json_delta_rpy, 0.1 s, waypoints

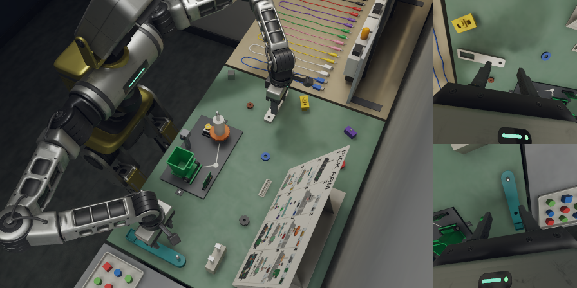R 344 -309 114, 0 1 -100, -4 -100 -1, 58. L 450 250 122, 0 0 -100, 1 -100 0, 56. Base. Camera 739 -546 1231, -31 43 -85, 88 48 -7

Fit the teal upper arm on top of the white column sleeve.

{"right": {"position": {"x": -2.9, "y": -16.4, "z": -8.3}, "rotation": {"roll": -0.7, "pitch": -0.1, "yaw": 2.0}}, "left": {"position": {"x": -0.1, "y": 0.2, "z": 0.2}, "rotation": {"roll": -0.2, "pitch": 0.0, "yaw": -0.6}}}
